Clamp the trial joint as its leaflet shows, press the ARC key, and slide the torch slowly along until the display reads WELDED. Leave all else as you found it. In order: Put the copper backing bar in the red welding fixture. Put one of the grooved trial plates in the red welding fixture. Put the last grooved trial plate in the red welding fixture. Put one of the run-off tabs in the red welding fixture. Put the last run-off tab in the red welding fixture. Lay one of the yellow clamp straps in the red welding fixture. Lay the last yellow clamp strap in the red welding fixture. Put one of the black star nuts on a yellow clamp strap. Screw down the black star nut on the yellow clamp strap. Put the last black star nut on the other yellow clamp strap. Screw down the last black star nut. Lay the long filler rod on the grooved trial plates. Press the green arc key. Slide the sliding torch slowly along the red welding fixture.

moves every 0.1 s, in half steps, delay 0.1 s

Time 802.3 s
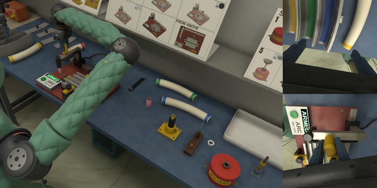C543 R407704546500600500533500594028e494641453 L301713592500600500579500439110e209712526

R505498495
R505498495
hold
R505498495
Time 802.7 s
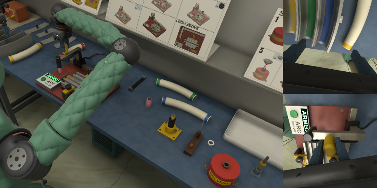C543 R407704546500600500533500594028e494641453 L301713592500600500580500439110e209712526

hold
R505498495
R505498495
R505498495
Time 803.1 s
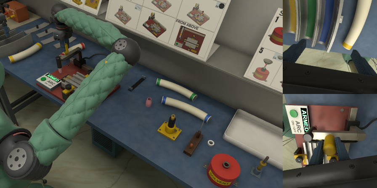C543 R408704546500600500533500594028e494641452 L301713592500600500579500439110e209712526

R505498495
hold
R505498495
hold
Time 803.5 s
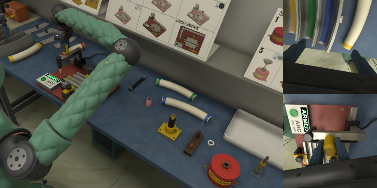C543 R408704545500600500533500594028e495641452 L301713592500600500579500439110e209712526

R505498495
hold
R503498495
R503498495
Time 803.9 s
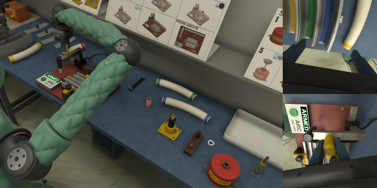C543 R409704545500600500533500594028e495641452 L301713592500600500579500439110e209712526

R505498495
hold
R505498495
hold
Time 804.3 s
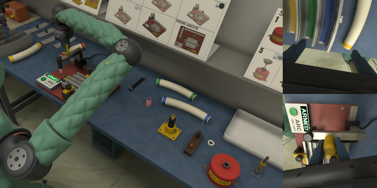C543 R409704545500600500533500594028e495641451 L301713592500600500580500439110e209712526

R505498495
hold
R503498495
R503498495
R505498495
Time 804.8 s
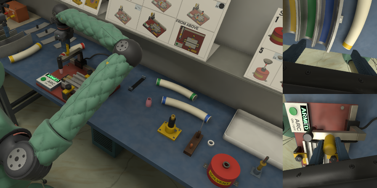C543 R410704545500600500533500594028e496641451 L301713592500600500579500439110e209712526

hold
R505498495
R505498495
hold
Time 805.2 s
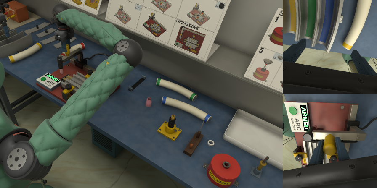C543 R410704544500600500533500594028e496641451 L301713592500600500579500439110e209712526

R505498495
hold
R505498495
R505498495
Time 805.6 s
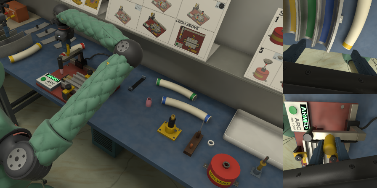C543 R410704544500600500533500594028e496641450 L301713592500600500579500439110e209712526

hold
R505498495
hold
R505498495
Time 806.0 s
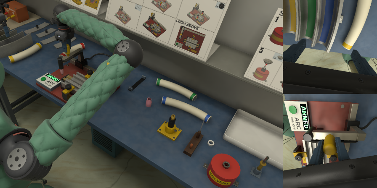C543 R411704544500600500533500594028e497641450 L301713592500600500579500439110e209712526

R505498495
R505498495
R505498495
hold
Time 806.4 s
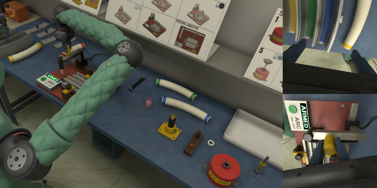C543 R411704544500600500533500594028e497642450 L301713592500600500579500439110e209712526

R505498495
hold
R505498495e494500507
R505498495
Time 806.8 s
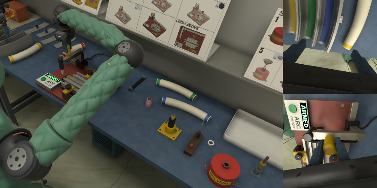C543 R411704543500600500533500594028e497641449 L301713592500600500579500439110e209712526

hold
R505498495
hold
R505498495
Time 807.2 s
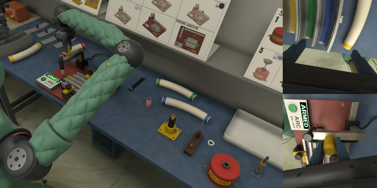C543 R412704543500600500533500594028e497641449 L301713592500600500580500439110e209712526

R505498495
R505498495
R505498495
hold
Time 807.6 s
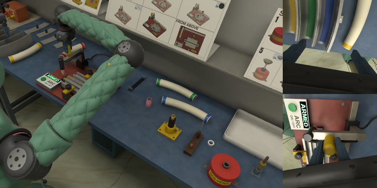C543 R412704543500600500533500594028e498641449 L301713592500600500579500439110e209712526

R505498495
hold
R505498495
R505498495
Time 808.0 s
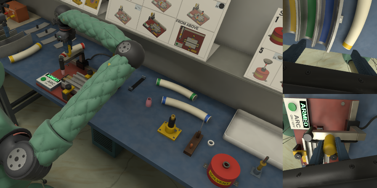C543 R413704543500600500533500594027e498641448 L301713592500600500579500439110e209712526

hold
R505498495
hold
R505498495
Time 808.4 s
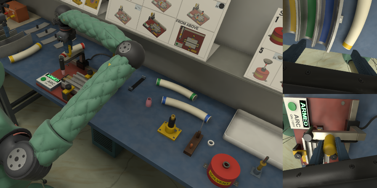C543 R413704542500600500533500594027e498641448 L301713592500600500579500439110e209712526

hold
R505498495
hold
R505498495
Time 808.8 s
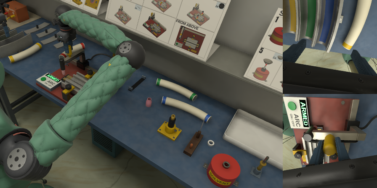C543 R413704542500600500533500594028e499641448 L301713592500600500579500439110e209712526

R505498495
R505498495
R505498495
hold
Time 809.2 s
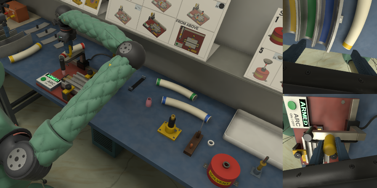C543 R414704542500600500533500594027e499641447 L301713592500600500579500439110e209712526

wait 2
R503498495
hold
R505498495
hold
R506498493
hold
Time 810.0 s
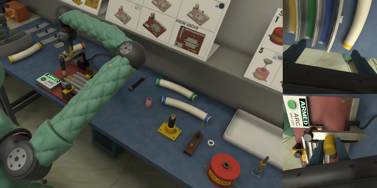C543 R414704541500600500533500594027e499641447 L301713592500600500580500439110e209712526

hold
R503498495
R505498495
hold
R505498495
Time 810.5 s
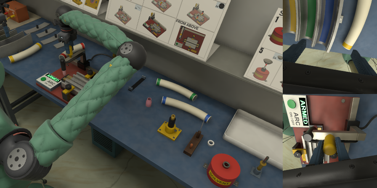C543 R415704541500600500533500594027e500641447 L301713592500600500579500439110e209712526

R506498493
hold
hold
R503498495
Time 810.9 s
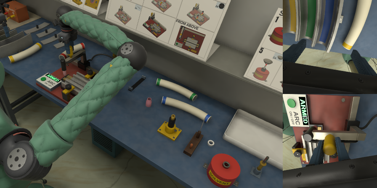C543 R415704541500600500533500594027e500641446 L301713592500600500579500439110e209712526

hold
R505498495
hold
R505498495
R505498495
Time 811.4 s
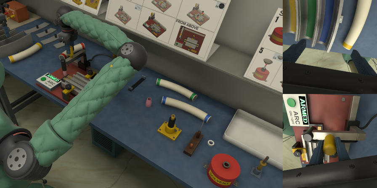C543 R416704540500600500533500594027e501641446 L301713592500600500580500439110e209712526

hold
R505498495
hold
R505498495
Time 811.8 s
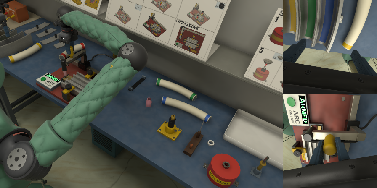C543 R416704540500600500533500594027e501641445 L301713592500600500580500439110e209712526

hold
R505498495
hold
R503498495
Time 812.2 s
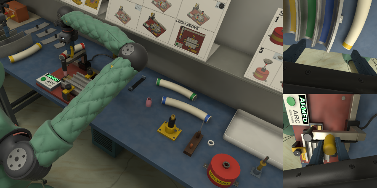C543 R417704540500600500533500594027e501641445 L301713592500600500579500439110e209712526

R503498495
R505498495
hold
R505498495
R505498495
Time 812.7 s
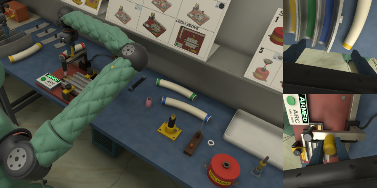C543 R417704540500600500533500594027e502642445 L301713592500600500579500439110e209712526

hold
R505498495
hold
R505498495
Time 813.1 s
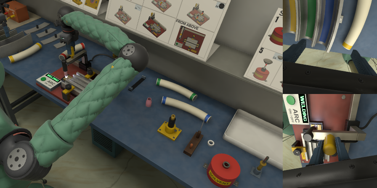C543 R417704539500600500533500594027e502642444 L301713592500600500579500439110e209712526

R505498495
hold
R505498495
hold
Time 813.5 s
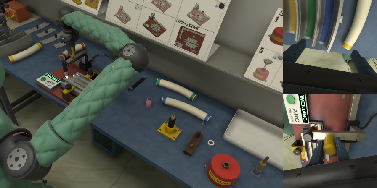C543 R418704539500600500533500594027e502642444 L301713592500600500579500439110e209712526

R505498495
R505498495
R505498495
R505498495
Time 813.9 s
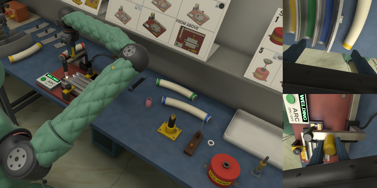C543 R418704539500600500533500594027e502642444 L301713592500600500579500439110e209712526

R505498495
R505498495
R505498495
hold
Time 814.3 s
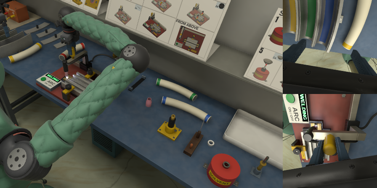C543 R418704539500600500533500594027e503642443 L301713592500600500579500439110e209712526

R505498495
hold
R505498495
hold
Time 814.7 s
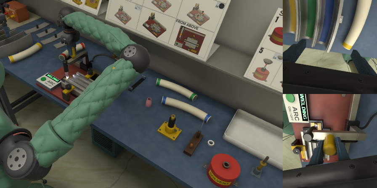C543 R419704538500600500533500594027e503642443 L301713592500600500580500439110e209712526

R505498495
hold
R505498495
hold
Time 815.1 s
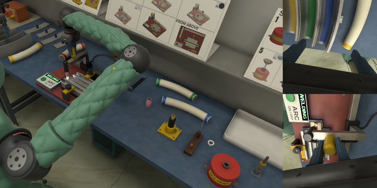C543 R419704538500600500533500594028e503642443 L301713592500600500580500439110e209712526

R505498495
hold
R505498495
hold
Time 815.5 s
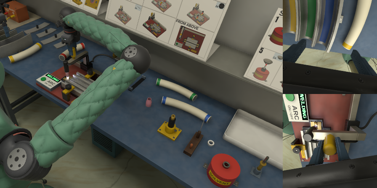C543 R420704538500600500533500594028e504642442 L301713592500600500580500439110e209712526

R505498495
hold
R503498495
R503498495
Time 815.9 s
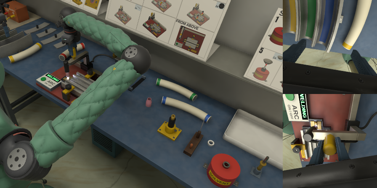C543 R420704537500600500533500594027e504642442 L301713592500600500579500439110e209712526

R505498495
hold
R505498495
hold
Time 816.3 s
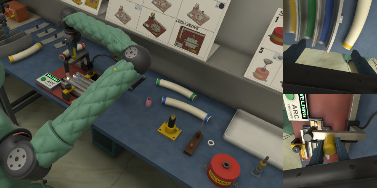C543 R420704537500600500533500594027e504642442 L301713592500600500579500439110e209712526

R505498495
hold
R505498495
hold
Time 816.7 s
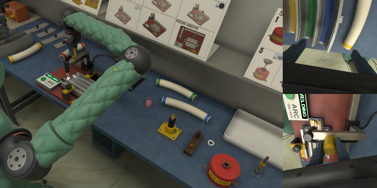C543 R421704537500600500533500594027e505642441 L301713592500600500579500439110e209712526

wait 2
R503498495
hold
R503498495
R505498495
hold
R505498495
